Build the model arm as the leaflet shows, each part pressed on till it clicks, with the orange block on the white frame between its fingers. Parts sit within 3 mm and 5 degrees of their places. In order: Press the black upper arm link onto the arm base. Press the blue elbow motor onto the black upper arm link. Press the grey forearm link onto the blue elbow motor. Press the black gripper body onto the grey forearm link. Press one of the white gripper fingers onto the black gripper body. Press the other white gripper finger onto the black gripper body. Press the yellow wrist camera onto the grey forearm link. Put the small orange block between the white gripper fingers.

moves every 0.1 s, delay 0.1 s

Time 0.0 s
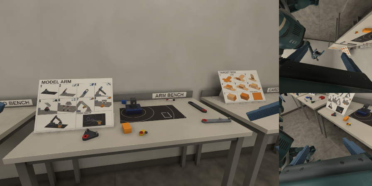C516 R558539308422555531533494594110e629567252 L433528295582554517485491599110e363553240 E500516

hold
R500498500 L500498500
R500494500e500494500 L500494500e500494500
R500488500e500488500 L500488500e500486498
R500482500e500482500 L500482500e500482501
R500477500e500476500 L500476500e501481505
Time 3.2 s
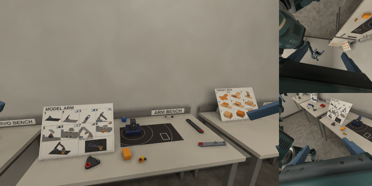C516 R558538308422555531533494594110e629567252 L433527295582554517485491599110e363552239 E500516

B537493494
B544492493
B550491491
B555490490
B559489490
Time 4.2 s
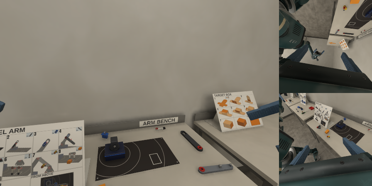C516 R558539308422555531533494594110e628567249 L433527294582554517485492599110e363552235 E500516

B567488489
B565488489
B562488489
B558489490
B553491491
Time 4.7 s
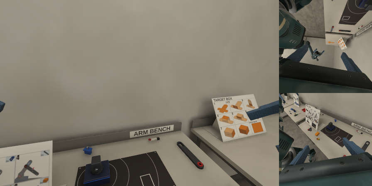C516 R558539308422555530533494594110e628567249 L433527295582554517485492599110e363552236 E500516

B547492492
B540493493
B533494494
B526495495
B518496497
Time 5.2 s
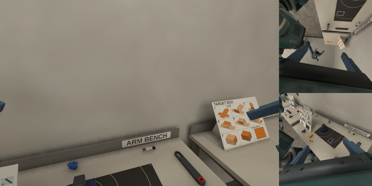C516 R558539308422555530533494594110e629567251 L433527294582554517485492599110e363552238 E500516

B509498499
hold
hold
hold
hold
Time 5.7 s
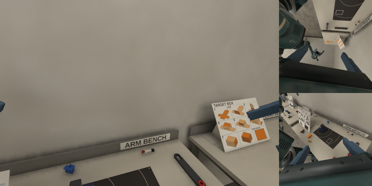C516 R558538308422555531533494594110e629567253 L433527295582554517485491599110e363552240 E500516

hold
hold
E500502
E501517
E501539
E502555
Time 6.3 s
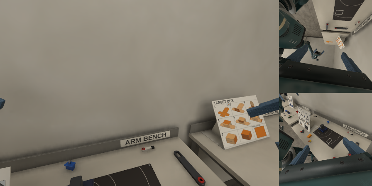C518 R558538308422555531533494594110e629566252 L433527295582554517486491599110e363552240 E500518

E502552
hold
hold
hold
hold
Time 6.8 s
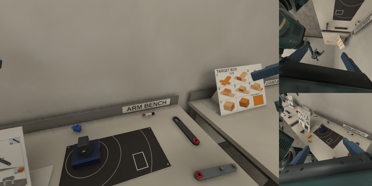C530 R558533307422555531533494594110e629561251 L433522295582554516486491599110e363547241 E500530

hold
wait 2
R501512509497503497460
R502524518494505494460
R502533525491508493460
R503539530490510492461
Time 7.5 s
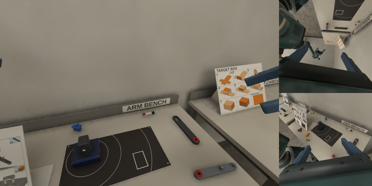C530 R559540313427561531538497593097e629560251 L433522295582554516486491599110e363547241 E500530

R503543532489511491500
R503544532488512490500
R504544532488512490500
R504543531488512490500
R504543530489513490500
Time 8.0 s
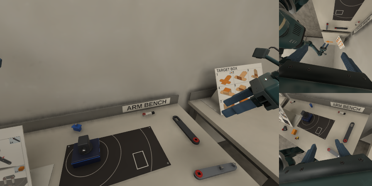C530 R561563330446578530557508582062e626563261 L433522295582554516486491599110e363547241 E500530

R504542529489513491500
R505542528488513491500
R505542528488513490500
R505542527489512490500
R505542526489512490500
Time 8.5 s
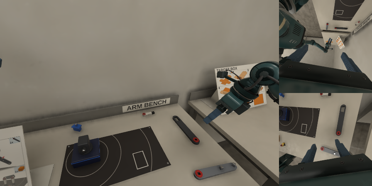C530 R563586346467592521576513563062e617568275 L433522295582554516486491599110e363547241 E500530

R505542526489512490500
R506542526490512490500
R506541525490512489500
R506541523491512489500
R504538519493511490500
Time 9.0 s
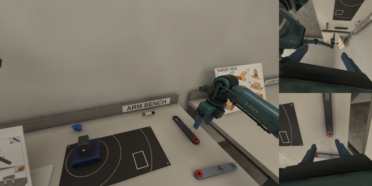C530 R566609360489599507590507543062e604572288 L433522295582554516486491599110e363547241 E500530

R503534513494509492500
R502528507497505495500
R501523503
R500514501
R500505500
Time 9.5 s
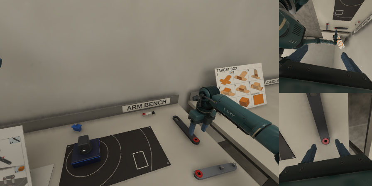C530 R567624365499600500595501532062e594574295 L433522295582554516486491599110e363547241 E500530

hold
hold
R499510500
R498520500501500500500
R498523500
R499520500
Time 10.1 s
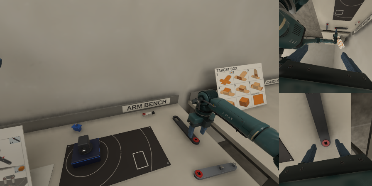C530 R567629365499600501595501533062e593577294 L433522295582554516486491599110e363547241 E500530

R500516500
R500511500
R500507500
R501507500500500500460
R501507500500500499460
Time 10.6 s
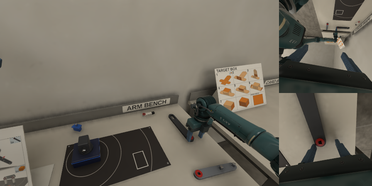C530 R567635366498600502594501533062e592579294 L433522295583554516486491599110e363547242 E500530

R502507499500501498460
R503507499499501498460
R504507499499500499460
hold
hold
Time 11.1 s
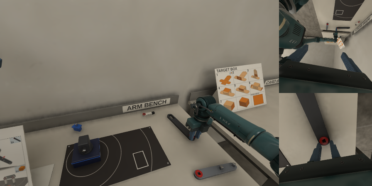C530 R566635366498600503594501533024e592579294 L434522295583554516486491599110e364547242 E500530

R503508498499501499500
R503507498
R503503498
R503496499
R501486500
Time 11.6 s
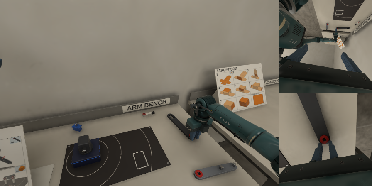C530 R567635366499600503595500533009e593579293 L433522295583554516486491599110e364547242 E500530

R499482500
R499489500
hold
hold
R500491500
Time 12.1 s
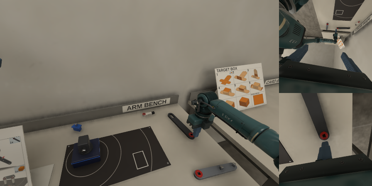C530 R567630365499600502595500533000e594577294 L433522295583554516486491599110e363547241 E500530

R499482502500499500540
R497485510501498500540
R494494517501496500540
R493499518500494500540
R495498515499495499540
